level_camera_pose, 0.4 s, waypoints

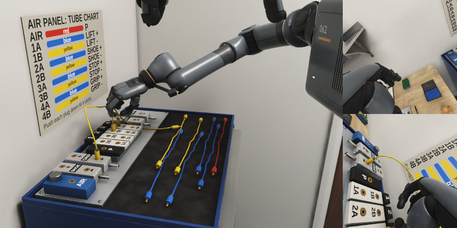R -175 353 933, -45 88 15, -74 -28 -61, 7, tips 17 30 108, 25 62 109, 6 44 75, -13 40 67. L 42 11 321, 0 100 0, 100 0 -1, 96, tips 17 13 122, 29 -106 123, 6 -107 125, -18 -107 121. Base. Camera 453, 0 35 94, 100 0 0
R456588483455588515426472439007t500500500i500500500m500500500r500500500 L510503330500600500600500499096t500500500i500500500m500500500r500500500 B500500500

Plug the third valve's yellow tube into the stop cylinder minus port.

R460585482464593501437476426006
